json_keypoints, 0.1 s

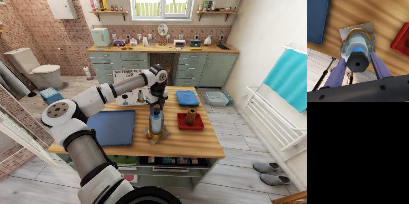R 706 -73 213, 0 0 -100, 50 -87 0, 54. Base. Head -6 40. Camera 255 -8 659, 76 -8 -64, -10 -100 0
{"arm": {"points": [705.9, -73.3, 332.7, 687.8, -41.1, 212.7, 724.4, -105.0, 212.6]}, "base": [0.0, 0.0, 0.000], "head": [-0.100, 0.698]}

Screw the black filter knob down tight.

{"arm": {"points": [706.0, -73.3, 333.0, 675.0, -53.1, 213.0, 737.0, -92.9, 212.9]}, "base": [0.0, -0.1, 0.000], "head": [-0.102, 0.699]}
